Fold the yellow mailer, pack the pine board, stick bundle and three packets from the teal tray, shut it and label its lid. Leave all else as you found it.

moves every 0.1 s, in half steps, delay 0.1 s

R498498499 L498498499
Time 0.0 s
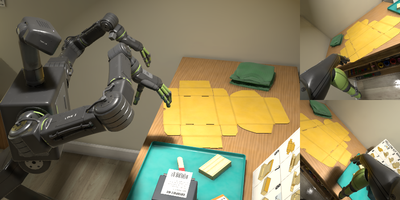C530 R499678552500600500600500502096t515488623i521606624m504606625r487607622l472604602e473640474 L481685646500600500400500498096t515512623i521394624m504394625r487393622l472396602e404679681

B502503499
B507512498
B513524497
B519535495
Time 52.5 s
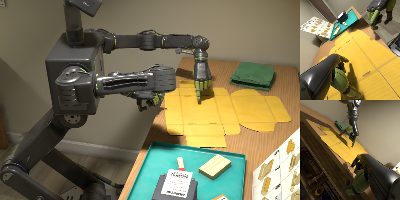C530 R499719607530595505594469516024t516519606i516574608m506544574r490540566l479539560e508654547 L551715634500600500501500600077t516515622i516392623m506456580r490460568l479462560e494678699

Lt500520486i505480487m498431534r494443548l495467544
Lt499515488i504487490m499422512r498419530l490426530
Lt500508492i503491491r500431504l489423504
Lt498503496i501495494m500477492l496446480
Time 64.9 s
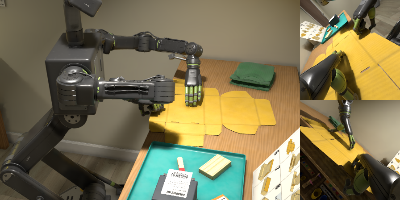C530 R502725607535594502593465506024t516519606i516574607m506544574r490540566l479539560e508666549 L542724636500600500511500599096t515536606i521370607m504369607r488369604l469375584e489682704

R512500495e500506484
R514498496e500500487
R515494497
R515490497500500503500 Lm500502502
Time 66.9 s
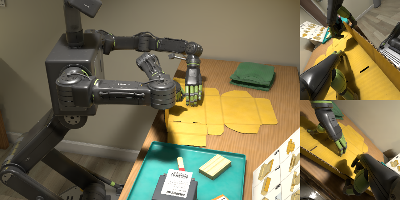C530 R521711603497600500599503490024t517520606i516574607m506544574r490540566l479539560e508659529 L542723636500600499510501599096t515537606i521371607m503369608r488369604l469375584e489682704

R521500497502500510500
R520500496502502510500 Lm504506504
R518502497501502508500t501501499
R514504499502500507500
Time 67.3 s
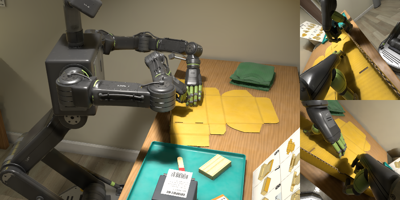C530 R525711603489599501599511489023t518520606i516574607m506544574r490540566l479539560e507660528 L542724636500600499510501599096t515536607i521371607m505370609r488369604l469375584e489682704

R508502499502500504500 Lt500501499m502505502
hold
Lm501504502
R498498499498500499500t501500500
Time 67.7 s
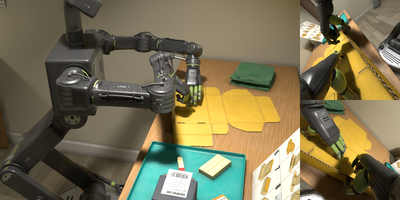C530 R527712603487599502599513490023t518520606i516574607m506544574r490540566l479539560e507660527 L542724636500600499510501599096t515536606i521371607m506371609r488369604l469375584e489682704

R493496499498500496500e502490501
R487496500500500494500t502500500 L497504500m500504502
R482494500499500492500 Lm500504502
R475494502498500487500 Lm500503502
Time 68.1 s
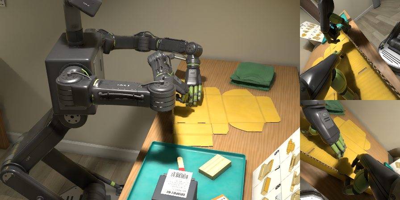C530 R525711603490599501599510490024t519519606i516574607m506544574r490540566l479539560e507659528 L542724636500600499511501599096t515537606i521371607m505371608r488369604l469375584e488682704

R472494502497500485500
R470498504499500486500t500500499 Lm500502502
R469500502499498486500t499500500
R469502502499494486500t498500500 Lm499502502
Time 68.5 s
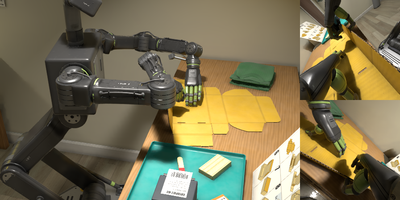C530 R519711604502600500599498490024t519520606i516574607m506544574r490540566l479539560e508658531 L542724636500600499511501599096t515537606i521371607m505370608r488369604l469375584e488682704

R473504501499494489500
R479504500499496492500
R484502500500498494500 Lm499502502
R490502499500498497500t499500500
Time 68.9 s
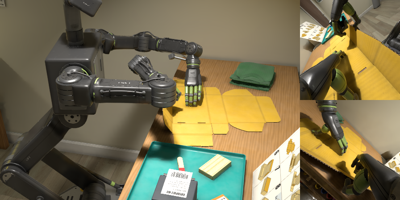C530 R515712605509600500599491494024t518519606i516574607m506544574r490540566l479539560e508659534 L542724636500600499511501599096t515537606i521371607m505370608r488369604l469375584e488682704

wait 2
Rt499500500
Lm499501501
L498502499
R500500497500500497500 L500494500m498501501
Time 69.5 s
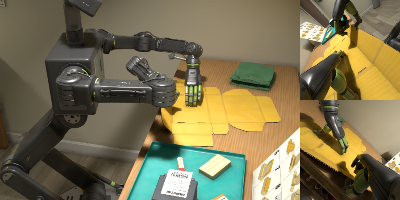C530 R514712605510600500599490494024t517519606i516574607m506544574r490540566l479539560e508659534 L542724636500600499511501599096t515537606i521371607m505370608r488369604l469375584e489682704

R500502497 L503486500
R500502497501498496500e499494504 L513484498503498500500
R500504497500498494500 L521488494503494500500m501499499
R501506496500498494500 L533492489506492500500
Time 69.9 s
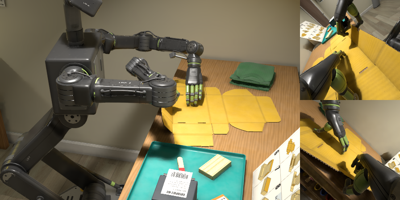C530 R515713604513599499599487495024t516519606i516574607m506544574r490540566l479539560e508658534 L545722636500600501509499600096t515537606i521371607m503371609r488369604l469375584e491680703

R501508496500498494500 L541496486506492500500
R500506494500498494500 L529500488504492498500
R500504497500498494500 L514506493
R498504499 L503514497501498498500
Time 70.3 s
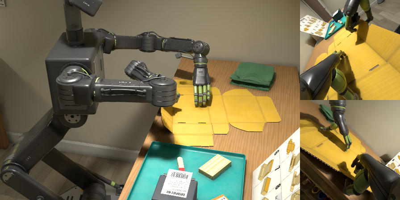C530 R516715604517598499598483497024t516519606i516574607m506544574r490540566l479539560e508659534 L552722634500600504504496600096t515537606i521371607m504370608r488369604l469375584e495680698

R500504497500500497500 L498518499
L497516500
hold
hold
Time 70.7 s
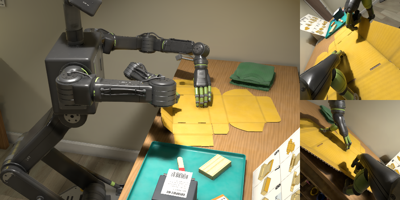C530 R516715604518598499598481497024t516519606i516574607m506544574r490540566l479539560e508659534 L552724634501600502503498600096t515537606i521370607m504369606r488369604l469375584e494681698

Lm499501503
hold
R504494498500500503500
R510490498500500506500 Lm499502503
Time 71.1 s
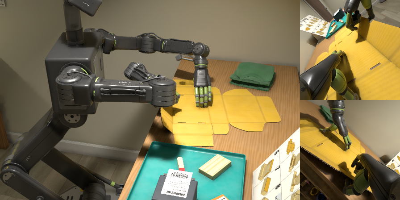C530 R517715604517599499599483497024t516519606i516574607m506544574r490540566l479539560e508659534 L552724634501600501504499600096t515537606i521370607m504368607r488369604l469375584e494681698

R515488497502500507500
R521486497501500508500 Lm499503504
R525484495501500511500
R530484496502500513500 Lm499504504
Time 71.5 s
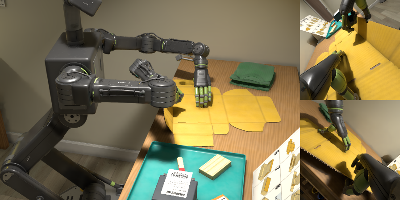C530 R521712603509600500600491497025t516519606i516574607m506544574r490540566l479539560e508658530 L552724634501600501504499600096t515537606i521371607m504367607r488369604l469375584e494681698

R534488497501500514500
R538492499501500514500 Lm499505504
R541498498501500514500 Lm499505504
R542502497501500511500e498494493 Lm499506504
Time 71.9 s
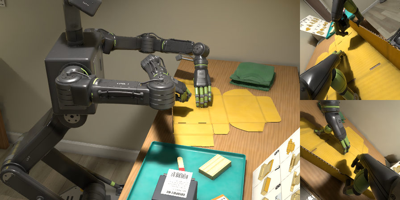C530 R528711603499600500600501497025t516518607i516574607m506544574r490540566l479539560e507657527 L552724634501600501503499600096t515537606i521371607m503368608r488369604l469375584e494681698

R538508496501500511500 Lm500506504
R532512496499500510500t501502500 Lm501507504
R527512497500500506500 L496510499509500502500
R521514497502500504500 Lm502507504
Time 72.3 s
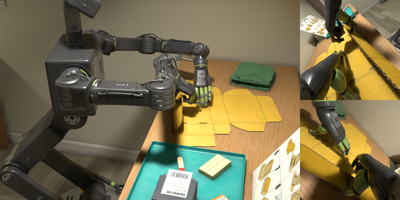C530 R535714603492600500600508497026t516518607i516574607m506544574r490540566l479539560e507658527 L552724634501600501503499600096t515537606i521371607m503368607r488369604l469375584e494682698

R517514496t501503499 L496510502m502507504
R513512498 Lm502507504
R507506498 Lm502508505
Rt501504498
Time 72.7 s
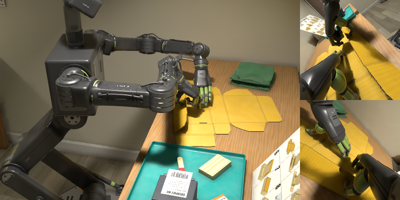C530 R537716603491600501600509497026t517518607i516574607m506544574r490540566l479539560e507659526 L552724634501600501503499600096t515537606i521371607m503368607r488369604l469375584e494682698

Lm502509505
hold
Lm503509505
hold
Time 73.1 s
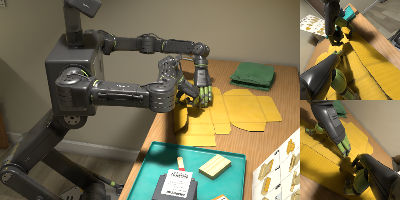C530 R537715603491600501600509497024t517520606i516574607m506544574r490540566l479539560e507659527 L552724634501600501503499600096t515537606i521371607m503369607r488369604l469375584e494682698

R498498496 Lm503509505
R493490496500500497500
R483484496500498494500
R473482498499498492500t499501500 L493510502m502510505
R463484497499498489500 Lm502510506
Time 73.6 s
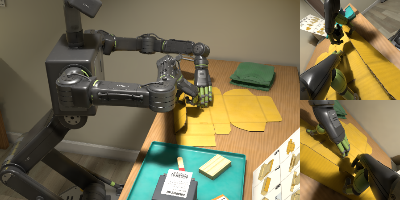C530 R535713602494600501600506498023t518521605i516574607m506544574r490540566l479539560e507658525 L552724634501600501503499600096t515537606i521371607m504369607r488369604l469375584e494682698

R454490498499500486500t499500500
R453496499499500486500 Lm502510506
R458500503499500486500t499499500
R465504501500500487500e503496515
